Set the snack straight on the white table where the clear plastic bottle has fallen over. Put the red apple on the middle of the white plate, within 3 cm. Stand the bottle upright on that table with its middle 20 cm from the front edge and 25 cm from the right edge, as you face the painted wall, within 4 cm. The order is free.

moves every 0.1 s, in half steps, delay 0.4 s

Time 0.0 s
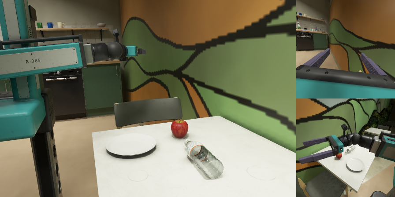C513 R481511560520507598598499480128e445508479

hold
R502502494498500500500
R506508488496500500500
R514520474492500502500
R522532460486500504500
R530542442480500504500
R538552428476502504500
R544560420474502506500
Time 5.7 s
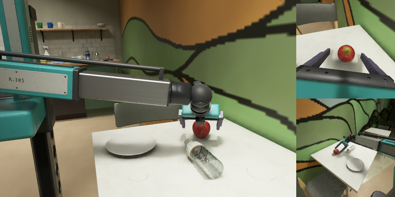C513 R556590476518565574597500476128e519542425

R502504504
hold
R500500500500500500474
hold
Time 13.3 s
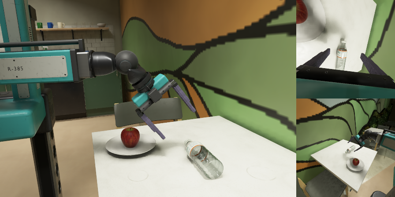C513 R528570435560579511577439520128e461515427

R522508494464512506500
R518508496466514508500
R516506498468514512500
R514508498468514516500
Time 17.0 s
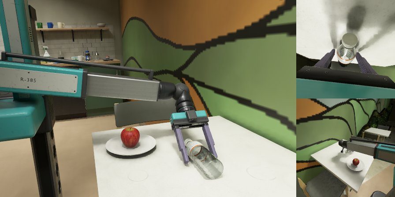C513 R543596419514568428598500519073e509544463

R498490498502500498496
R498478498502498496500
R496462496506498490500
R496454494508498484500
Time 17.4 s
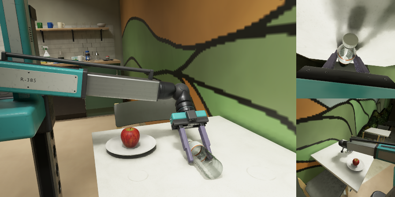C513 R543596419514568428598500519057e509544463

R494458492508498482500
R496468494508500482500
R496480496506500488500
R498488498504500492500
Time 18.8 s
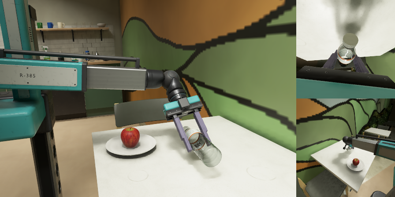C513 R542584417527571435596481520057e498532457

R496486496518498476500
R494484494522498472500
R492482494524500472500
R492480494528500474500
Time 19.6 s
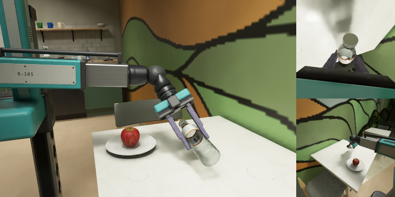C513 R540579416548574453586452513057e481526445

R488482496534502484500
R488482496536504486500
R486482496536504488500
R484482496536502490500
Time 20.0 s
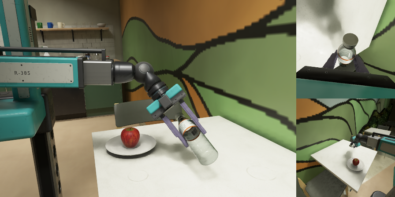C513 R538576415559574468579438502057e473523437

R484484496538504494500
R484486496538504496500
R482488496538504500500
R480488498538502502500
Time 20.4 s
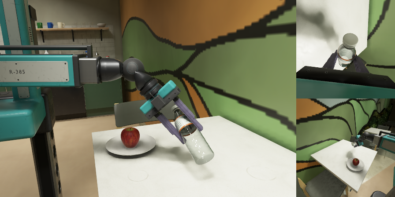C513 R535572414566574488572433480057e463519423

R478490498538502504500
R476492496536502508500
R474494496536502510500
R472496496536502512500
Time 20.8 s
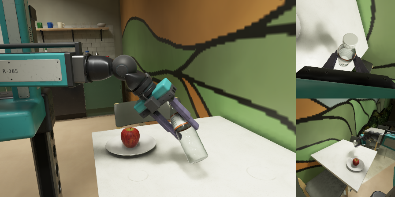C513 R531569414567574505570440462057e460517414

R470498496534502514500
R470502494532500516500
R470504494530498518500
R472508494526498518500
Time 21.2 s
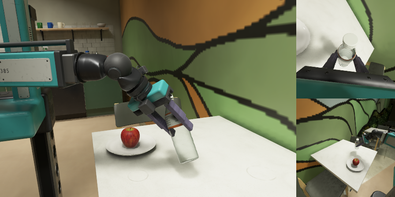C513 R525567413562574526573459445057e458515400

R474514494522500516500
R476520494518500514500
R480526494516498512500
R484530494512498512500
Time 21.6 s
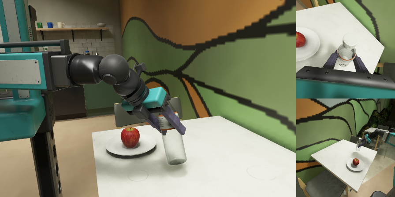C513 R519568412552574543577481439057e459516389

R488532496508498510500
R492528498504500506500
R494520498502500504500
R496512498
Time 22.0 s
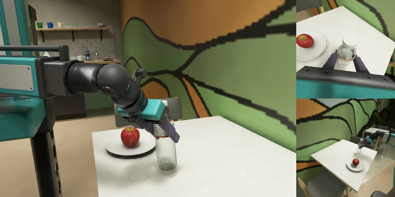C513 R515573410545573552578496438057e460521383

hold
hold
R500502500500500500531
hold
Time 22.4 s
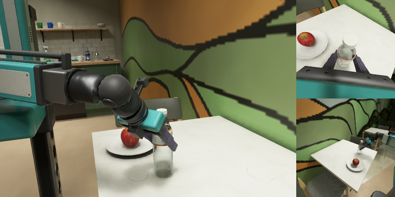C513 R513578410542573554579500438057e460525381

hold
R500502500
hold
hold
hold
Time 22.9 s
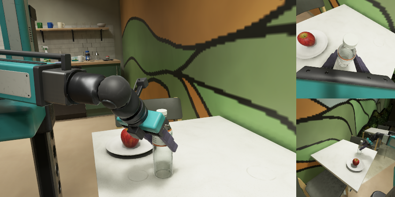C513 R513578410542573554579500438082e460525381

hold
hold
hold
R496492496500500500540
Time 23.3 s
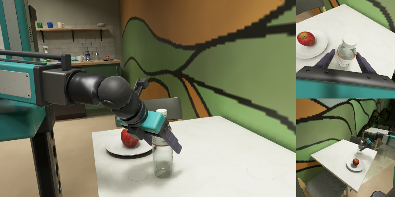C513 R513578410542573554579500438088e460525381

R492482490
R484466480
R478452472
R470436462
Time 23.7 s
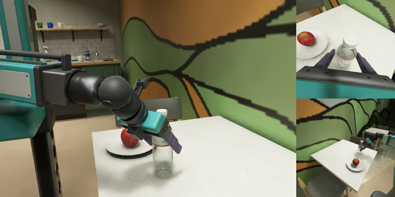C513 R513578410542573554579500438088e460525381

R466424454
R464422456
R468428460
R474442466
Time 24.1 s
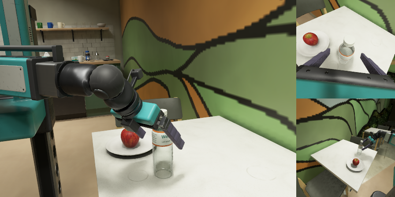C513 R509570405543573554579500438128e457519378

R480454474
R486470482
R492480490
R496492496
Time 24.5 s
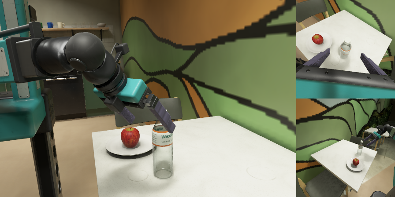C513 R502553395543573553579499438128e450504370

hold
hold
hold
hold
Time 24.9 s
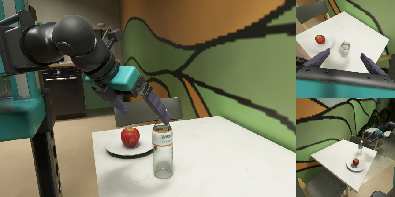C513 R499548393542573554579500438128e448500367

hold
hold
hold
hold
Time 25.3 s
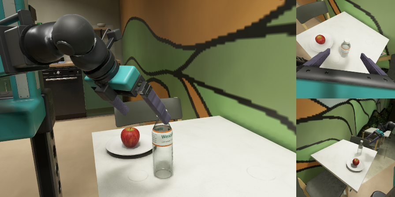C513 R499548393542573554579500438128e448500367

hold
hold
hold
hold
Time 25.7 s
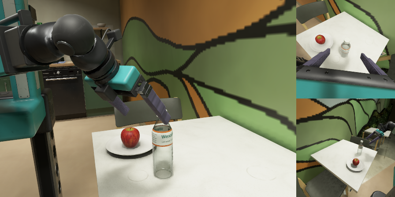C513 R500548393542573554579500438128e448500367

done
